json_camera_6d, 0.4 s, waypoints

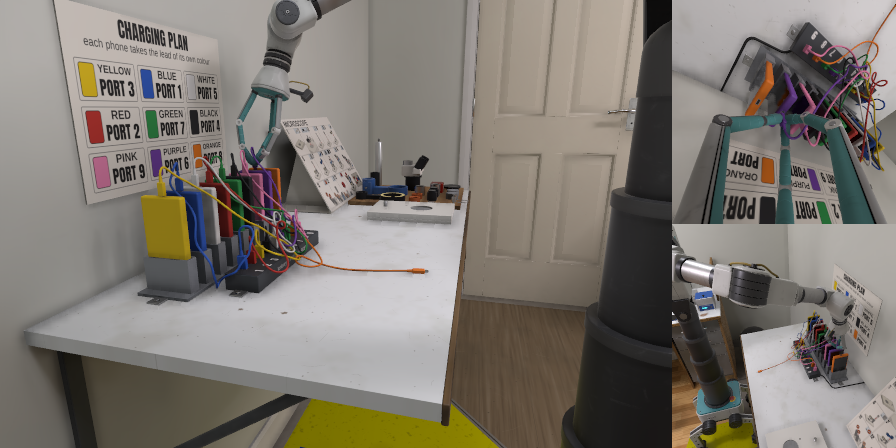R -179 -139 964, -24 97 5, -21 0 -98, 0, tips 0 -9 195, 3 4 199, -3 4 198. Base. Camera 286, -2 -97 -25
{"arm": {"position": [-0.179, -0.139, 0.964], "rotation": [0.947, 0.245, -0.206, -0.213, 0.001, -0.977], "gripper": 0.000, "thumb": [0.000, -0.009, 0.195], "index": [0.003, 0.004, 0.199], "middle": [-0.003, 0.004, 0.198]}, "base": [0.000, 0.000, 0.000]}

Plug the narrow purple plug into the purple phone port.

{"arm": {"position": [-0.180, -0.142, 0.963], "rotation": [0.949, 0.230, -0.215, -0.216, -0.023, -0.976], "gripper": 0.067, "thumb": [0.000, 0.023, 0.181], "index": [-0.042, -0.024, 0.166], "middle": [0.041, -0.024, 0.167]}, "base": [0.000, 0.000, 0.000]}
